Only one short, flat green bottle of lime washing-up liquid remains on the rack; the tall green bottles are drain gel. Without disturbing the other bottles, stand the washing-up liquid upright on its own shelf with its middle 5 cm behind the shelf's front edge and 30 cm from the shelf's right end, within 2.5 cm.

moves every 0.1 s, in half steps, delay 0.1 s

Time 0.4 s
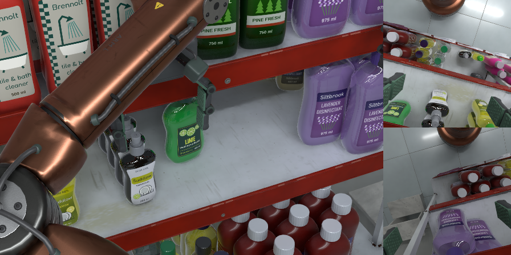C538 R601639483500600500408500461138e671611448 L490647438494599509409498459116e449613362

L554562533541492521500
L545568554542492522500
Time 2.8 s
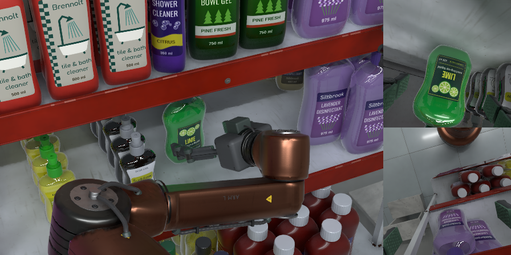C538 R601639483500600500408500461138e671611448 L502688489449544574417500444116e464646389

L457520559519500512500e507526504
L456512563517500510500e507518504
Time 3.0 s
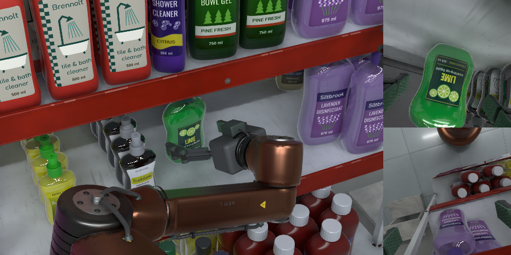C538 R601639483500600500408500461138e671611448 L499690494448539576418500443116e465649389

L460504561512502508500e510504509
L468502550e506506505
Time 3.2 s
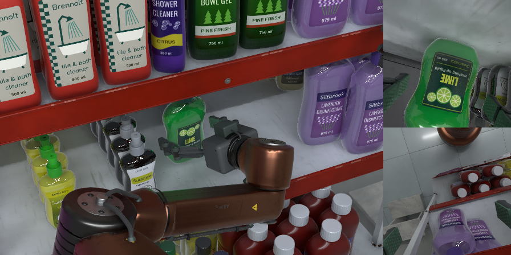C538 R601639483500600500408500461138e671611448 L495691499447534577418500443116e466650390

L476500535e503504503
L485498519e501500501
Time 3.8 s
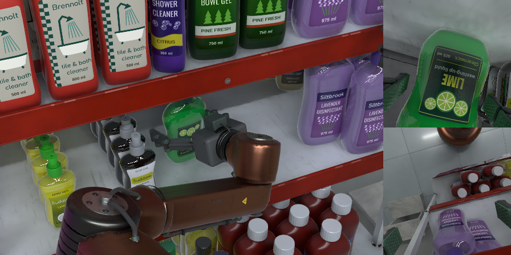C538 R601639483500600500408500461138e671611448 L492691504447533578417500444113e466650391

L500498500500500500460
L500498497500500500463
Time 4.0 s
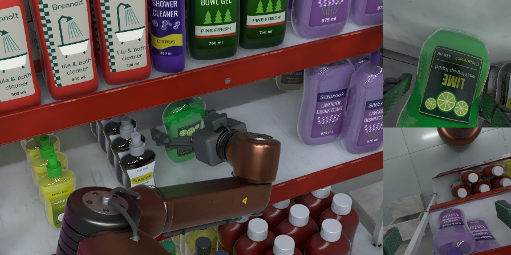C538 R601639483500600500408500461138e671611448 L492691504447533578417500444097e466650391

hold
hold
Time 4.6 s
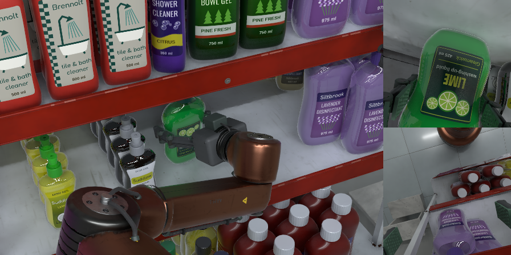C538 R601639483500600500408500461138e671611448 L492691504447533578417500444089e466650391

hold
hold
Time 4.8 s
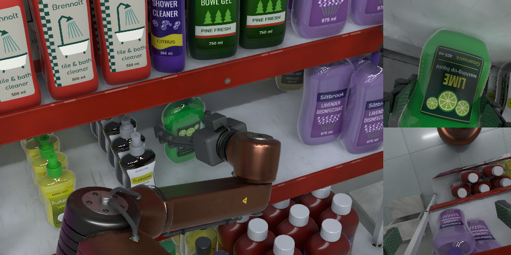C538 R601639483500600500408500461138e671611448 L492691504447533578417500444089e466650391

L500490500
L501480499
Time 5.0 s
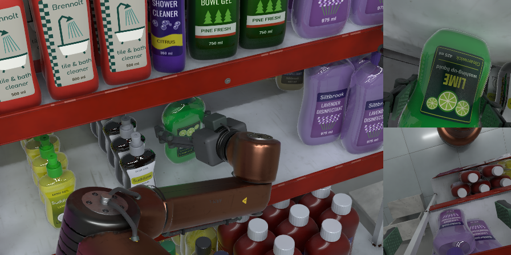C538 R601639483500600500408500461138e671611448 L492691504447533578417500444088e466650391

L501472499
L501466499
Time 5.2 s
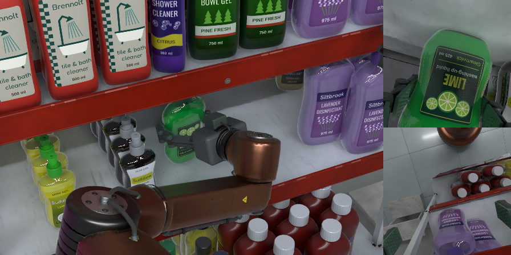C538 R601639484500600500408500461138e671611448 L492689504447533578417500444089e466649391

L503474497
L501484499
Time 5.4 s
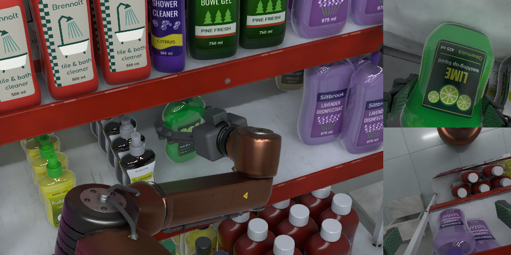C538 R601639483500600500408500461138e671611448 L492687504447533578417500444095e466648391

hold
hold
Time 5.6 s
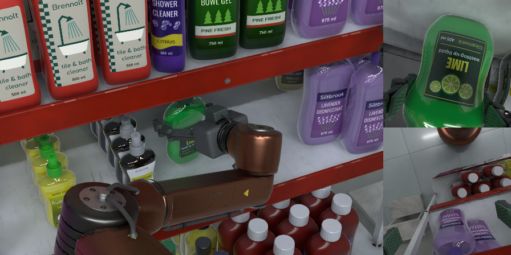C538 R601639483500600500408500461138e671611448 L492686504447533578417500444096e466648391

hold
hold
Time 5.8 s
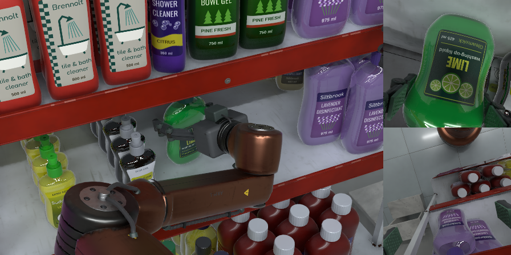C538 R601639483500600500408500461138e671611448 L492686504447533578417500444097e466648391

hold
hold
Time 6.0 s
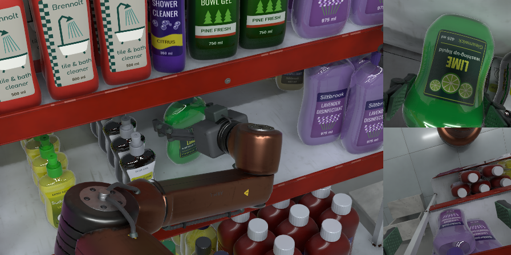C538 R601639483500600500408500461138e671611448 L492686504447533578417500444098e466648391

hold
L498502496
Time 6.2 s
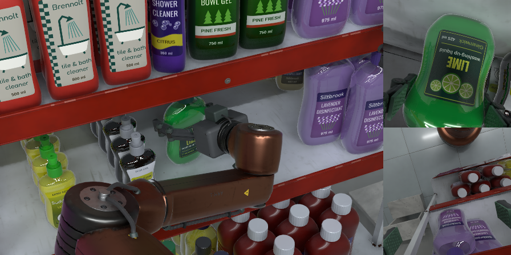C538 R601639483500600500408500461138e671611448 L493686504447533578417500444096e466648391

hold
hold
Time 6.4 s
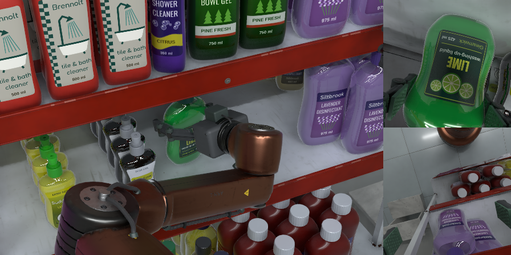C538 R601639483500600500408500461138e671611448 L492686504447533578417500444096e466648391

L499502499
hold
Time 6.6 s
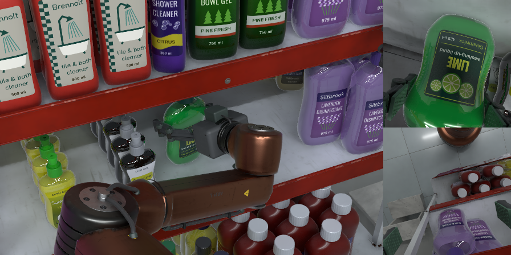C538 R601639483500600500408500461138e671611448 L492686504447533578417500444095e466648391

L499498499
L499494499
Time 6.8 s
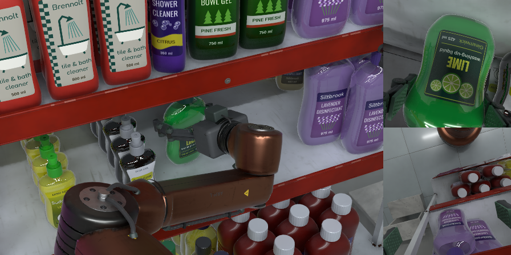C538 R601639483500600500408500461138e671611448 L492686504447533578417500444095e466648391

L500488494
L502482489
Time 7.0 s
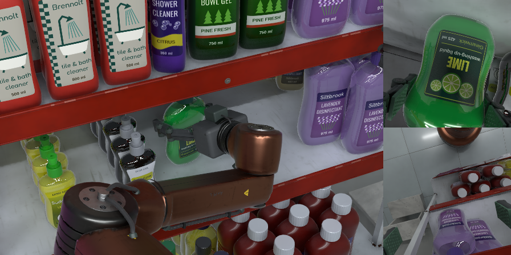C538 R601639484500600500408500461138e671611448 L492686504447533578417500444095e466648390

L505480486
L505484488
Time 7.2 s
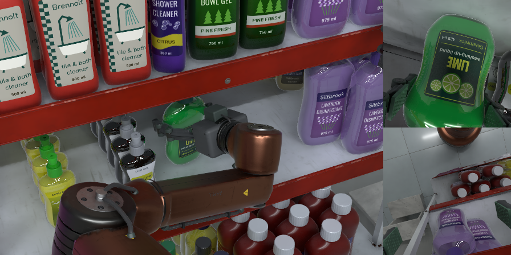C538 R601639484500600500408500461138e671611448 L493684503447533578417500444095e465647390

L503490494e499490499
Le500492500
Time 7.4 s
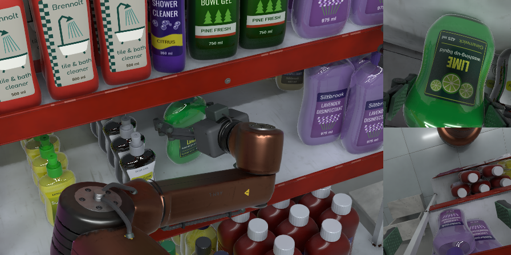C538 R601639483500600500408500461138e671611448 L493684502447533578417500444095e465647390

hold
hold
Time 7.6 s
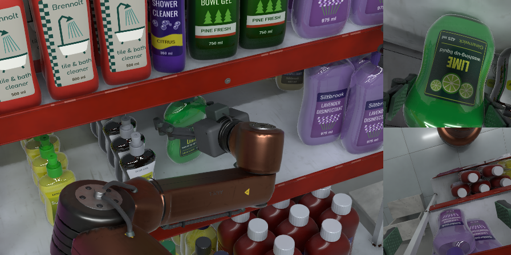C538 R601639484500600500408500461138e671611448 L493684502447533578417500444095e465646390

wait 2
L501494499
L501492499
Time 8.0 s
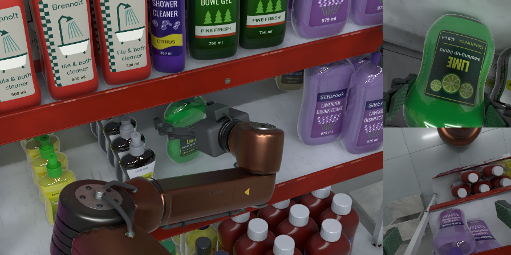C538 R601639483500600500408500461138e671611448 L493684502447533578417500444095e465646390

hold
hold
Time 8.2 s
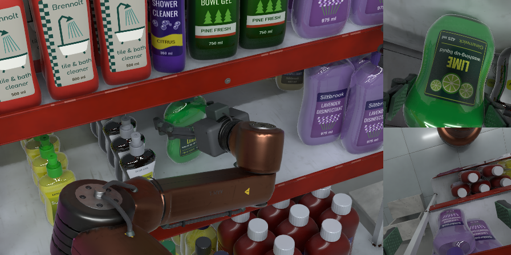C538 R601639484500600500408500461138e671611448 L493683502447533578417500444095e465646390

hold
hold
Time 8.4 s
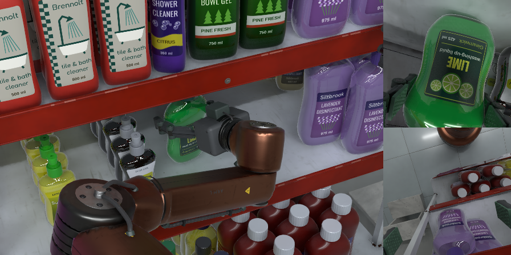C538 R601639483500600500408500461138e671611448 L493683502447533578417500444095e465646390

L520496483500502500500
L544496470500504500500
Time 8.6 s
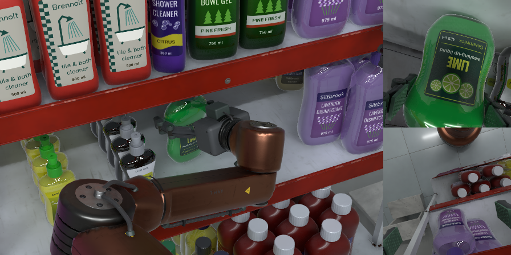C538 R601639484500600500408500461138e671611448 L493683502447533578417500444095e465646390

L574494457500510500500e507498507
L593492455500512500500e515496513
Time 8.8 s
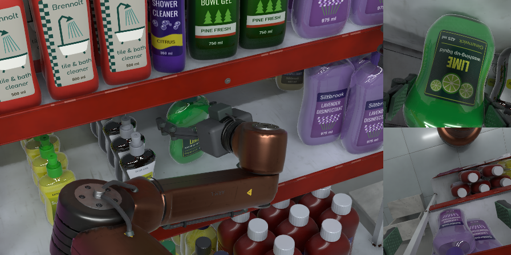C538 R601639484500600500408500461138e671611448 L497683499448533579416500445095e465646390

L607492460500514500500e526492521
L612492469500514500500e537498528
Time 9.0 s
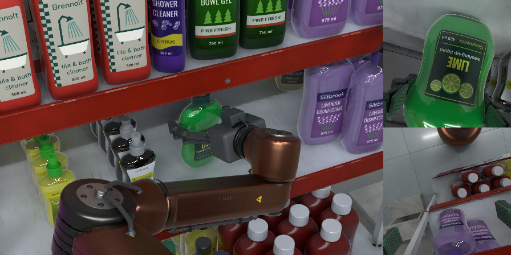C538 R601639483500600500408500461138e671612448 L505682496452533581414500449095e467646391

L617494479500516500500e545504533
L618496486500516500500e551508536
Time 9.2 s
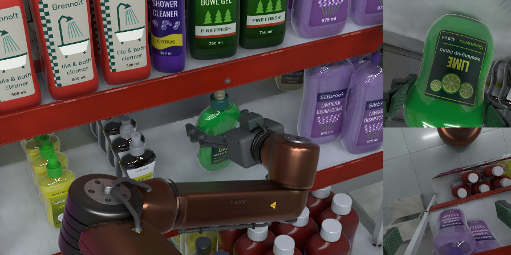C538 R601639484500600500408500461138e671611448 L515682493455533583412500452095e470645394

L616500492500516500500e556510537
L609500496500514500500e558504537
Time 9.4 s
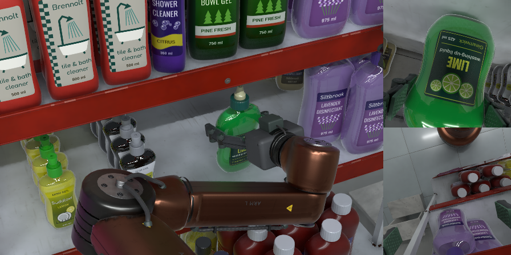C538 R601639483500600500408500461138e671611448 L525682492459533585410500457095e475647397

L595504500e558508534
L579508502500506500500e552508529
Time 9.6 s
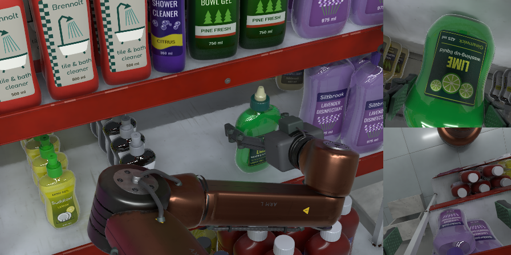C538 R601639484500600500408500461138e671611448 L534682492462533587408499460095e480647401

L558510504e546512523
L541514505e532506515
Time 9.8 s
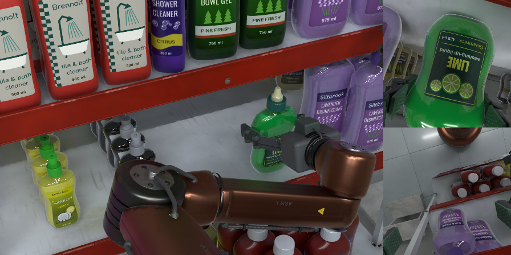C538 R601639483500600500408500461138e671611448 L541683493463533587408499461095e485648403

L527516503
L516518501
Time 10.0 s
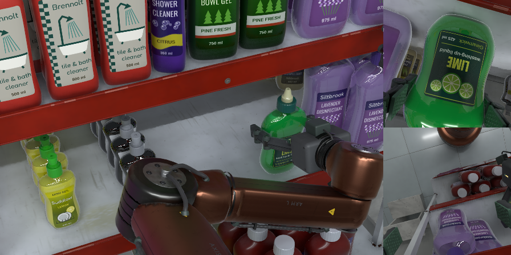C538 R601639483500600500408500461138e671611448 L544685493463533587408499462095e487649404

L508510500500502497500
L501504499
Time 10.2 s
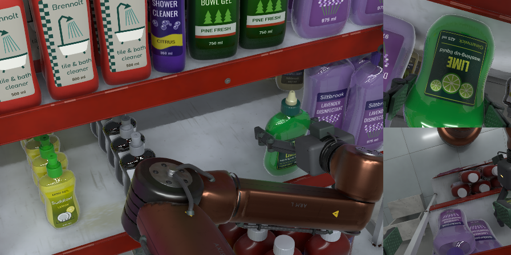C538 R601639483500600500408500461138e671611448 L546686494464533587408499462095e488649404

hold
hold
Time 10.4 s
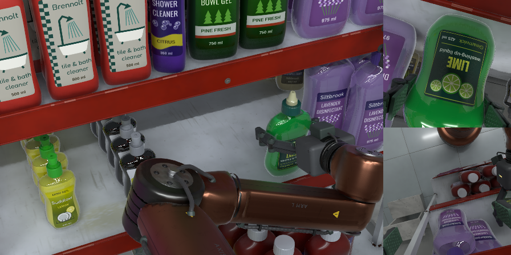C538 R601639483500600500408500461138e671611448 L546686494465533588407500463095e488650404

hold
L501504499500498500522
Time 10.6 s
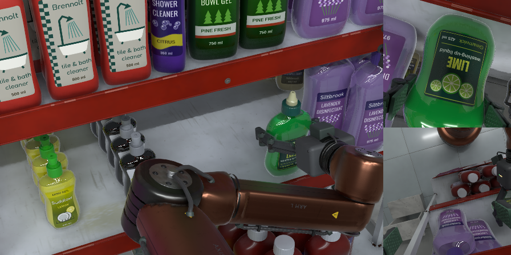C538 R601639483500600500408500461138e671611448 L546686494465533588407499463095e488649404

hold
L499504499
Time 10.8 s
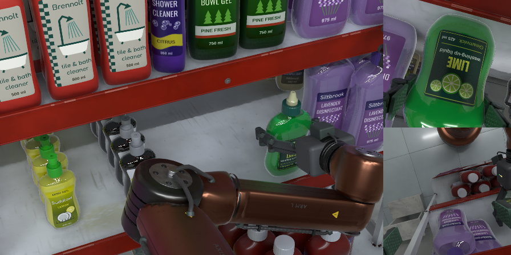C538 R601639483500600500408500461138e671611448 L546686493464533587407499462099e488650405

hold
L499500499
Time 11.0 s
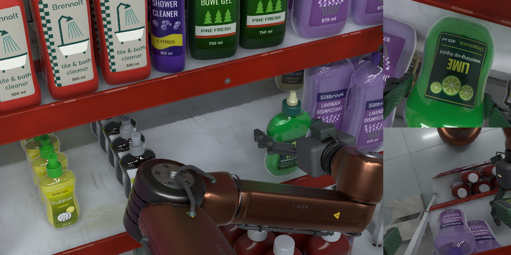C538 R601639483500600500408500461138e671611448 L546687494464533587408499462114e488650404

hold
L501498496
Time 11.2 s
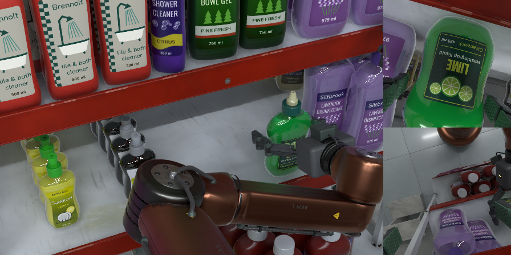C538 R601639483500600500408500461138e671611448 L546687493464533587408499462117e488650404

L508498480499502499500
L514498458
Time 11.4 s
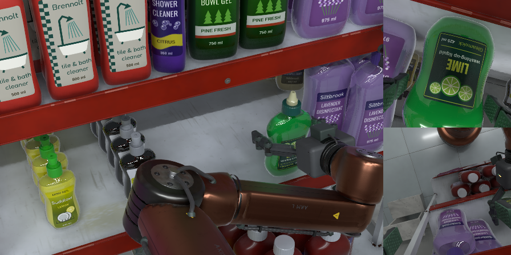C538 R601639483500600500408500461138e671611448 L546687493464533587408500462118e488650404

L519498431494504497500e488496495
L520498413490506496500
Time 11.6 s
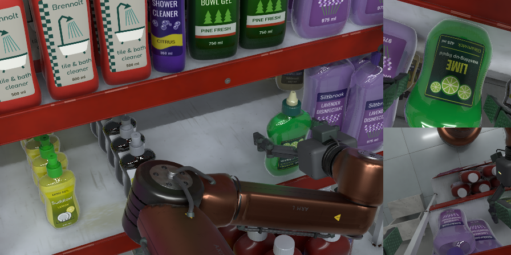C538 R601639484500600500408500461138e671611448 L547687489465534587407500463117e487651404

L518498406487508496500
L514500410486508495500
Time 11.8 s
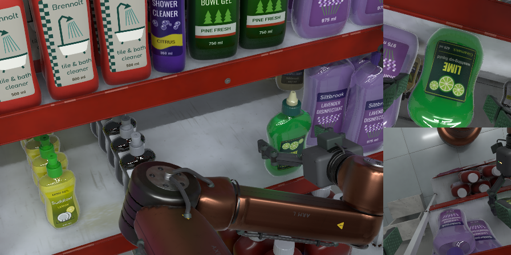C538 R601639483500600500408500461138e671611448 L549686482467537587406500465117e485650403

L508500423490506496500e480500490
L503498440491504498500
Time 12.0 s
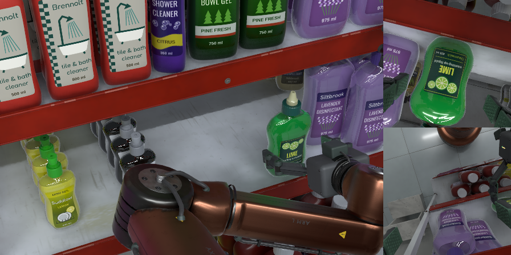C538 R601639483500600500408500461138e671611448 L550686474470540586405500467117e483651402

L501500463
hold
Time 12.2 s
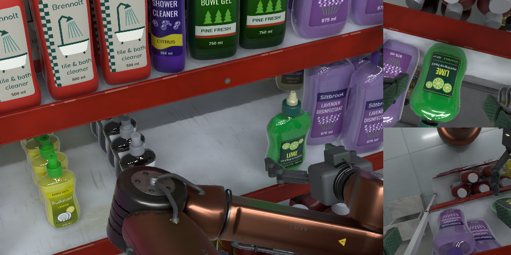C538 R601639483500600500408500461138e671611448 L551686469472542586405500469117e481650401

hold
hold
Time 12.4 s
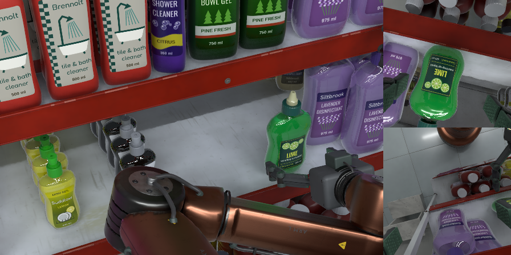C538 R601639483500600500408500461138e671611448 L551686468472543586405500469117e482650401

hold
hold
